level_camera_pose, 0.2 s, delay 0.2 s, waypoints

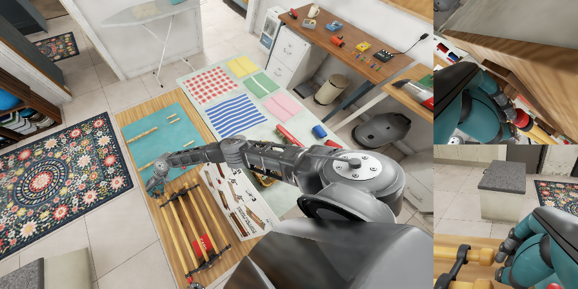R -305 816 80, 17 88 -43, -95 3 -31, 5, tips 15 37 124, 23 57 125, 6 57 125, -10 40 66. L -108 806 -293, -50 -1 87, -78 -42 -46, 4, tips 15 -37 124, 23 -55 124, 6 -57 125, -10 -40 66. Base. Camera 1734, 0 91 42, 100 0 0
R424704270517588457405503469005t500500500i500500500m500500500r500500500 L473702177450499587422458454004t500500500i500500500m500500500r500500500 B500500500

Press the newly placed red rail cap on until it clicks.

R424704269518588456405504468005i502500500m500500499 L474701175450498586422458453009i502489504 B501499500
